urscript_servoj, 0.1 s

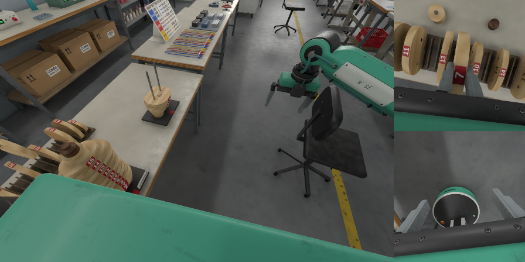R joints 82 41 -74 97 -95 101 -120, 611 -208 1054, 0 0 -100, -9 -100 0, 110. L joints 104 107 -107 69 -76 95 -128, 270 810 975, 3 -33 -94, -100 1 -4, 20. Torso joints 673. Base. Camera 127 19 1456, 59 13 -80, 22 -98 0
servoj([1.4325, 0.7153, -1.2988, 1.6957, -1.6497, 1.7578, -2.0973]) # right
rq_move(0) # right
servoj([1.8089, 1.8624, -1.8599, 1.2030, -1.3215, 1.6653, -2.2300]) # left
rq_move(209) # left
set_torso([0.673])
set_base([0.000, 0.000, 0.0000])

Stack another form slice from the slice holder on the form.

servoj([1.4330, 0.7148, -1.2987, 1.6944, -1.6497, 1.7581, -2.0981]) # right
servoj([1.8121, 1.9769, -1.7050, 1.4320, -1.3766, 1.6783, -2.0283]) # left
rq_move(255) # left
set_base([0.000, 0.000, 0.0002])
